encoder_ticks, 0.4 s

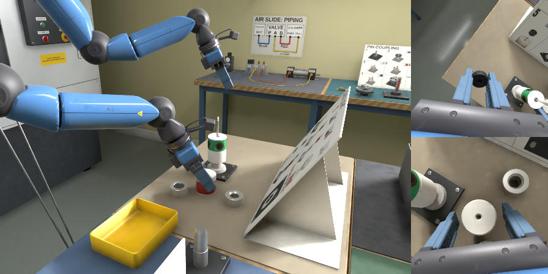R joints -27 15 66 -11 -51 -159, 581 7 889, 51 10 -85, 19 -98 0, 80. L joints 11 26 85 7 -84 166, 675 306 1078, 47 -3 -88, -7 -100 0, 27. Torso joints 845. Base. Camera 527 -702 1296, 7 92 -38, 100 -7 1
1737,2216,2799,1927,1469,236,80,2174,2340,3016,2126,1095,3934,27,845,0,0,2048

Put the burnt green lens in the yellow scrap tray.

1728,2196,2884,1932,1401,229,80,2175,2339,3018,2127,1095,3933,0,845,0,0,2048
